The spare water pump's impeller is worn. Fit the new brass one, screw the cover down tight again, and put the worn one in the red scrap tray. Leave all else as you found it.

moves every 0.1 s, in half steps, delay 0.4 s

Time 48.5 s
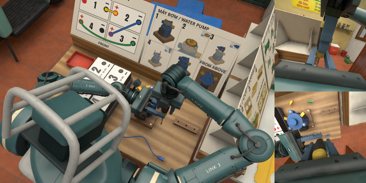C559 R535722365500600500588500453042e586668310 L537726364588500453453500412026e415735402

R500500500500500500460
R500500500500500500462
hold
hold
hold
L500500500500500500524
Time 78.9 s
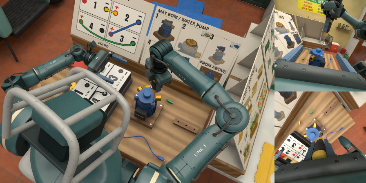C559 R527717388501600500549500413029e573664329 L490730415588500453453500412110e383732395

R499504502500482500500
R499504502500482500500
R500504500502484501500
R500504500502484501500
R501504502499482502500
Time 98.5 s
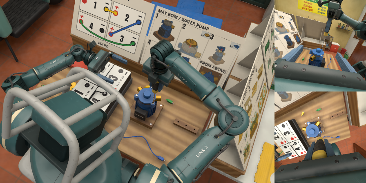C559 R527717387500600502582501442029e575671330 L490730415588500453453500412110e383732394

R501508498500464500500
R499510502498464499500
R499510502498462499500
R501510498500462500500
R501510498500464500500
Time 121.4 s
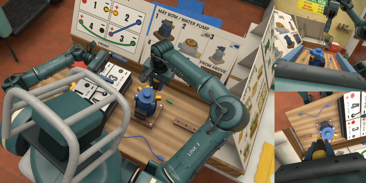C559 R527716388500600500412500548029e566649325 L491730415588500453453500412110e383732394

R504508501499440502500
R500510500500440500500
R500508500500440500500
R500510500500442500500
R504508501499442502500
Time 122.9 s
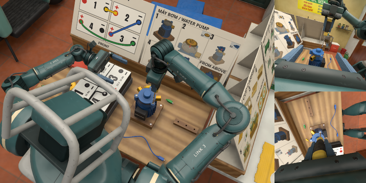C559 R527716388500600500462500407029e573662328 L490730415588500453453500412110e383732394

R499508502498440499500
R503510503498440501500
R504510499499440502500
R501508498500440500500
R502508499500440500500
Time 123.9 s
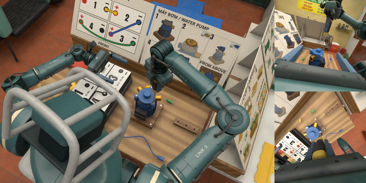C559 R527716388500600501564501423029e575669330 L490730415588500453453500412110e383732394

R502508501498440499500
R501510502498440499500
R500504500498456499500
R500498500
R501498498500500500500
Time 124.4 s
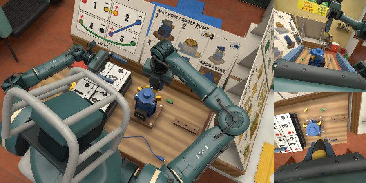C559 R527716387500600502593501463029e575671330 L490730415588500453453500412110e383732394

R501498498500508500500
R501498498500508500500
R500496500
R500494500
R500494500
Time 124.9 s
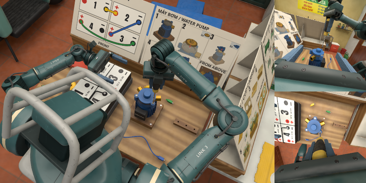C559 R527716388500600501600500491029e575673331 L491730415588500453453500412110e383732395

R500496500
hold
hold
hold
hold
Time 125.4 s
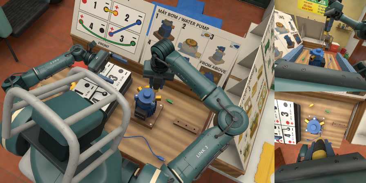C559 R527715387500600501599500487029e575672330 L491730415588500453453500412110e383732395

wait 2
R500500500500506500500
R500500500500536500500
R500500500500568500500
R500498500500582500500
R500498500500586500500
R500500500500588500500e497482495
R500500500500586500500
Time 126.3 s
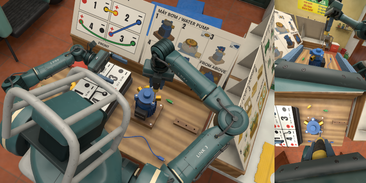C559 R527715387500600501593500463029e575672330 L491730415588500453453500412110e383732394

R498498499500586500500
R500500500500586500500
R500500500500588500500
R501500498502588501500e496482493
R501500498502588501500
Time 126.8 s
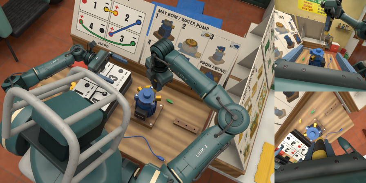C559 R527715387501600500539500408029e574668330 L491730415588500453453500412110e383732394

R500498500500586500500
R500498500499586502500
R499498502500588500500
R500500500500588500500e493480494
R498500499500586500500
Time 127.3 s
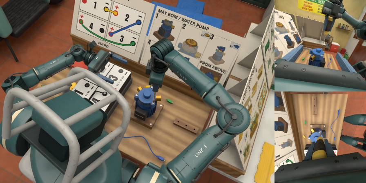C559 R527715387501600500460501408029e573664328 L491730415588500453453500412110e383732395

R500500500500586500500
R500500500500588500500
R500498500500586500500
R500500500500580500500e491478494
R500500500500552500500
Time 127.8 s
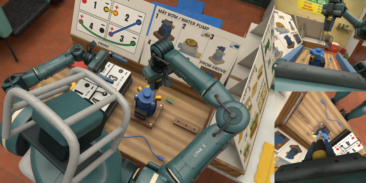C559 R527715387501600500409500457029e572660327 L491730415588500453453500412110e383732395

R500500500500520500500
hold
hold
hold
hold
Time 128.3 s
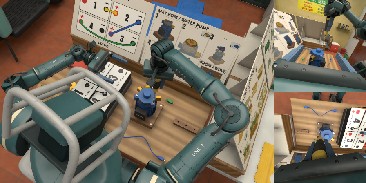C559 R527715387500600499402500519029e570656326 L490730415588500453453500412110e383732395

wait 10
R499502502
R499504502
R500506500
R500506500
R502506501
R502506501
hold
R500506500
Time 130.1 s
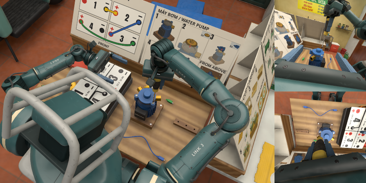C559 R527716388500600500402500519029e570656326 L491730415588500453453500412110e383732394

hold
hold
hold
hold
hold
R502506501
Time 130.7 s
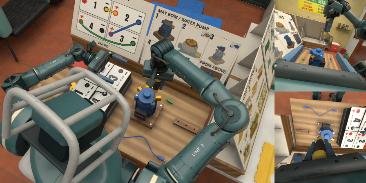C559 R527716388500600500402500519029e570656326 L490730415588500453453500412110e383732394

R502508501
R502508501500490500500
R502510501500468500500
R502510501500452500500
R502510501500446500500
R502508501500444500500
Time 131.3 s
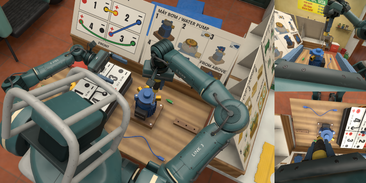C559 R527716388500600500401500516029e570657326 L490730415588500453453500412110e383732394

R498508499501444498500
R498508499501444498500
R502510501500444500500
R502508501500444500500
R502510501500446500500
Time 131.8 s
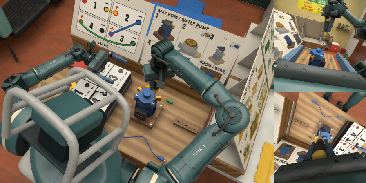C559 R527716388500600500405500470029e572660327 L491730415588500453453500412110e383732394

R502508501500446500500
R502508501500444500500
R502510501500444500500
R502510501500444500500
R502508501500444500500
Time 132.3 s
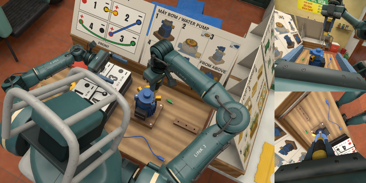C559 R527716388500600500431501428029e573663328 L490730415588500453453500412110e383732394

R502508501500444500500
R498510499501446498500
R498510499501446498500
R499508502498444499500
R499508502498444499500
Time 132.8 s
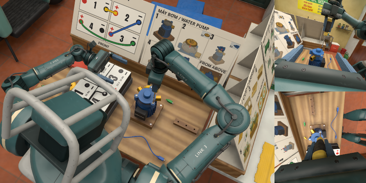C559 R527716388500600501470501405029e574666329 L490730415588500453453500412110e383732394

R501510498500444500500
R501510498500446500500
R504508499499444502500
R500510500498444499500
R500510500498444499500
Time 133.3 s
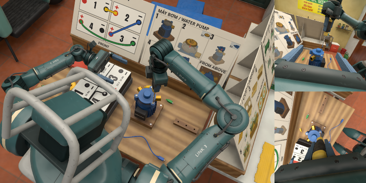C559 R527716388501600501524501403029e574669330 L490730415588500453453500412110e383732395

R501508502498444499500
R500508500498446499500
R501510498500446500500
R501510498500444500500
R502508499500444500500
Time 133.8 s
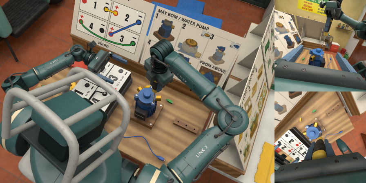C559 R527716388500600501568500427029e575672331 L490730415588500453453500412110e383732394

R500508500498444499500
R502510501498444499500
R500504500498458499500
R501498498500484500500
R501498498500502500500
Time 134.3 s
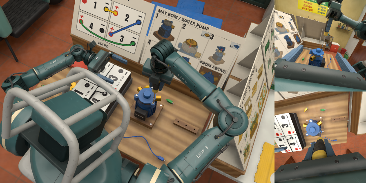C559 R527716387500600502593501463029e575674331 L490730415588500453453500412110e383732394

R501496498500508500500
R500496500498506499500
R499496502
R499496502
R500496500
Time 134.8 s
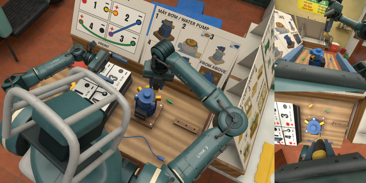C559 R527716387499600502598501483029e576675331 L491730415588500453453500412110e383732395

R500496500
hold
R500498500
hold
hold
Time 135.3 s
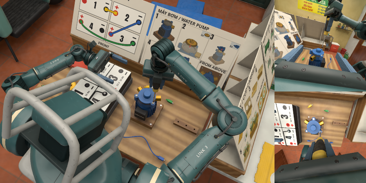C559 R527715387500600501598500481029e575675331 L491730415588500453453500412110e383732395

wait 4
R500500500500520500500
R500500500500554500500
R500500500500578500500
R500500500500584500500
R500500500500586500500
R500498500500586500500
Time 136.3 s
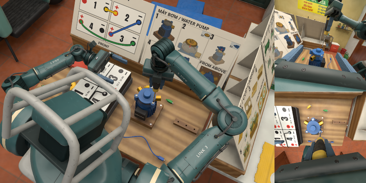C559 R527715387500600501595500470029e575674331 L491730415588500453453500412110e383732394

R500498500500586500500e497482495
R500500500500586500500
R501500498502588501500
R500500500500588500500
R498498499500588500500
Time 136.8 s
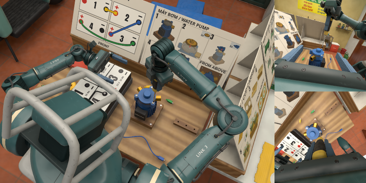C559 R527715388500600500547500412029e575672331 L491730415588500453453500412110e383732394

R498498501500586500500e495482497
R499500502500586500500
R500500500500586500500
R500500500500586500500
R500498500500586500500
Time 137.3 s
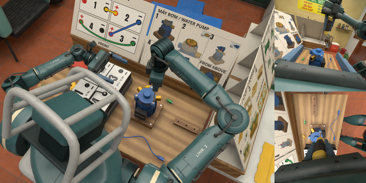C559 R527715388501600500461500408029e574667329 L491730415588500453453500412110e383732394

R500500500500588500500e496480493
R500500500500588500500
R500498500500586500500
R500500500500586500500
R502500499500568500500
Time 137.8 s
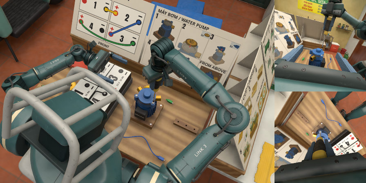C559 R527715388500600499410500456029e573664329 L491730415588500453453500412110e383732394

R501500498500534500500
hold
hold
hold
hold
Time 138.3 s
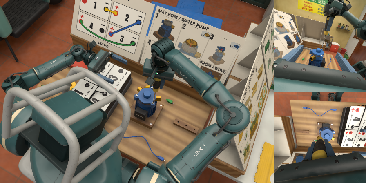C559 R527715388500600499403500525029e572660327 L491730415588500453453500412110e383732394

hold
hold
R498498501
hold
hold
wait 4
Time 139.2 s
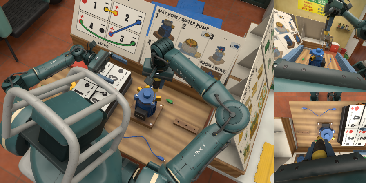C559 R527715388500600499403500526029e572660327 L491730415588500453453500412110e383732394

hold
R500502500
R500504500
R502506501
R502506501
R500506500
R500506500
R500506500
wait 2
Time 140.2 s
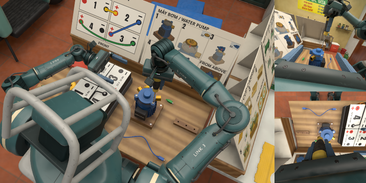C559 R527716388500600499403500526029e572661328 L491730415588500453453500412110e383732394

hold
R500504500
hold
R500506500
hold
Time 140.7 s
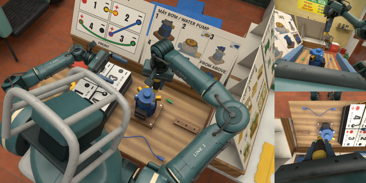C559 R527716388500600500403500526029e572661328 L490730415588500453453500412110e383732394

R500508500
hold
R500510500500488500500
R500510500500466500500
R500508500500452500500
R500508500500446500500
R500510500500444500500
R500508500500444500500
R500508500500446500500
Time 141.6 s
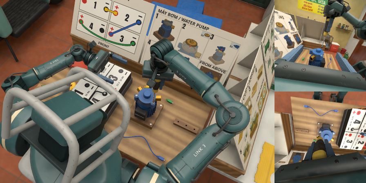C559 R527716388500600500401500511029e572661328 L490730415588500453453500412110e383732394

R502508501499446502500
R502510501499444502500
R500510500500444500500
R500508500500444500500
R502508499500446500500
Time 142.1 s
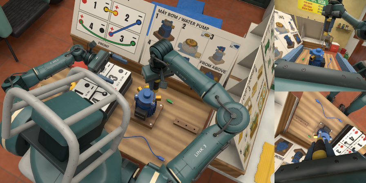C559 R527716388501600500407501462029e573664329 L490730415588500453453500412110e383732394

R502508499500444500500
R499510502498444499500
R501510502498444499500
R499508502498444499500
R501508498500446500500
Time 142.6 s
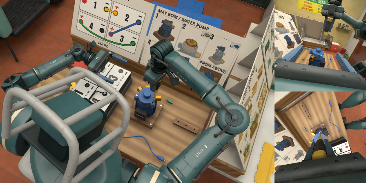C559 R527716387501600501437501422029e574667329 L490730415588500453453500412110e383732394

R501508498500446500500
R504510499499444502500
R503510503498444501500
R499508502498444499500
R499508498501446498500
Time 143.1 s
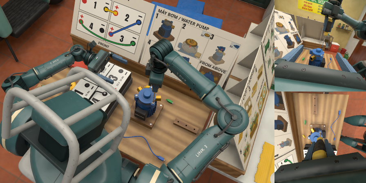C559 R527716388501600501487501401029e575670330 L490730415588500453453500412110e383732394

R501510498500444500500
R501510498500444500500
R499508502498444499500
R502508501498444499500
R500510500498446499500
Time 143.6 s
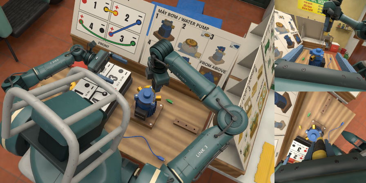C559 R527716387501600501532501405029e575672331 L490730415588500453453500412110e383732394

R501510498500446500500
R501508498500444500500
R503510503498444501500
R500510500498444499500
R499508502498444499500
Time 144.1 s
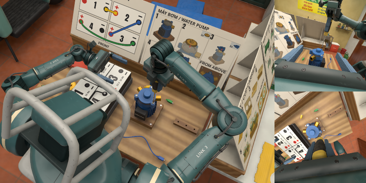C559 R527716387501600502577500436029e575675331 L490730415588500453453500412110e383732394

R501504498500458500500
R501498498500484500500
R501498498500502500500
R500498500498508499500
R500498500498508499500
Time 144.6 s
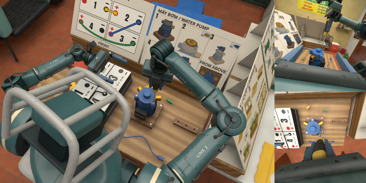C559 R527716388500600501597500475029e575677332 L490730415588500453453500412110e383732394

R500496500
R500494500
R500494500
R500496500
hold
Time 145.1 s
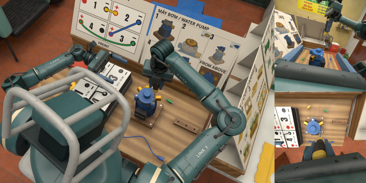C559 R527716388500600501597500474029e575677332 L491730415588500453453500412110e383732394

hold
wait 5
R500500500500520500500
R500500500500554500500
R501498498502578501500
R501498498502584501500
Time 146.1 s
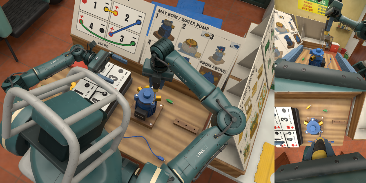C559 R527715387500600501597500474029e575676332 L491730415588500453453500412110e383732394

R500500500500586500500
R502500501499586502500
R498500501500586500500e499484496
R500500500500586500500
R500500500500588500500
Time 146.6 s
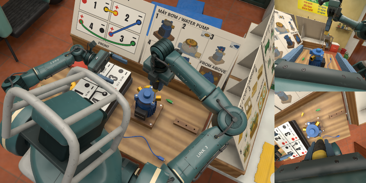C559 R527715387500600501573501431029e575675331 L491730415588500453453500412110e383732394

R500500500500588500500
R500498500500586500500
R498498501500586500500
R501500498502586501500e498484493
R501500498502586501500
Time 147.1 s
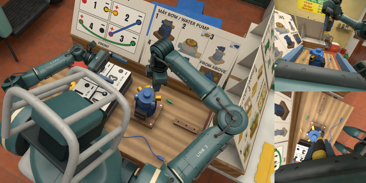C559 R527715388501600500501500400029e575672331 L490730415588500453453500412110e383732394

R500498500500588500500
R502500501499588502500
R500500500500586500500
R500500500500586500500e495480495
R498498501500588500500
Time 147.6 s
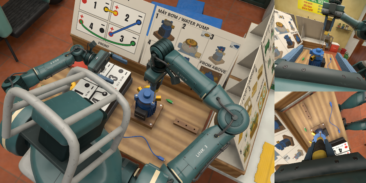C559 R527715387501600500429501430029e574669330 L491730415588500453453500412110e383732394

R500498500500586500500
R500500500500568500500
R500500500500534500500
hold
hold
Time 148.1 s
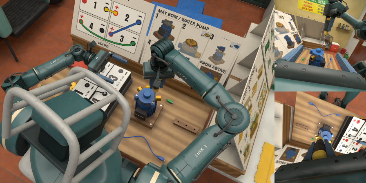C559 R527715388500600500400500502029e573664329 L490730415588500453453500412110e383732394

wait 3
R500504500
R500506500
R500506500
R500504500
R500506500
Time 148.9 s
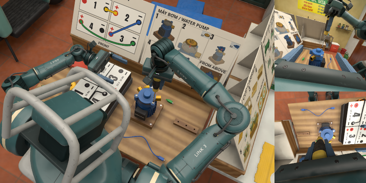C559 R527715388500600500405500533029e573663328 L491730415588500453453500412110e383732394

hold
R502506501
hold
hold
hold
R500504500
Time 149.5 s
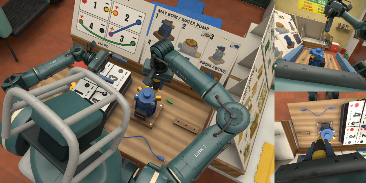C559 R527716388500600500405500532029e573664328 L490730415588500453453500412110e383732394

R500506500
hold
R502508501
hold
R502508501500488500500
R502508501500468500500
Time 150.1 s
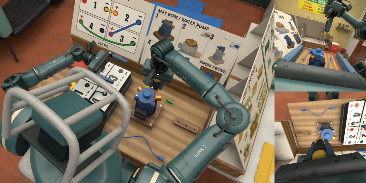C559 R527716388500600500405500533029e573664328 L491730415588500453453500412110e383732394

R502510501500452500500
R502510501500446500500
R502508501500444500500
R500508500501444498500
R500508500501444498500
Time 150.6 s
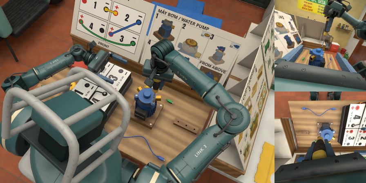C559 R527716388500600500402500518029e574665329 L490730415588500453453500412110e383732394

R502510501500444500500
R499510502498444499500
R499510502498444499500
R501508498500444500500
R501508498500446500500
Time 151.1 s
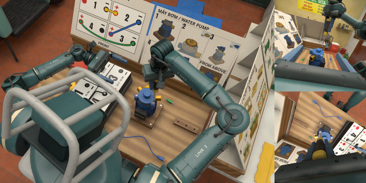C559 R527716387500600500404501473029e574667329 L490730415588500453453500412110e383732394

R501510498500444500500
R500510500498444499500
R500508500498444499500
R500508500498444499500
R501510498500444500500
